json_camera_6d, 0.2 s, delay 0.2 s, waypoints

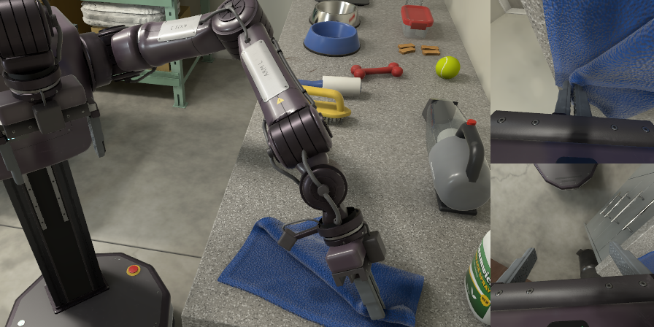R -280 -4 679, -1 79 62, 83 -34 44, 110. L 198 218 680, 40 91 11, 36 -27 89, 4. Camera 1527, 1 -79 -62
{"right": {"position": [-0.280, -0.004, 0.679], "rotation": [-0.554, -0.516, 0.653, 0.832, -0.336, 0.441], "gripper": 0.110}, "left": {"position": [0.198, 0.218, 0.680], "rotation": [-0.839, 0.321, 0.438, 0.364, -0.265, 0.893], "gripper": 0.004}}

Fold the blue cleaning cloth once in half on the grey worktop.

{"right": {"position": [-0.280, -0.004, 0.679], "rotation": [-0.554, -0.515, 0.654, 0.832, -0.337, 0.440], "gripper": 0.110}, "left": {"position": [0.200, 0.211, 0.689], "rotation": [-0.840, 0.321, 0.438, 0.365, -0.264, 0.893], "gripper": 0.000}}
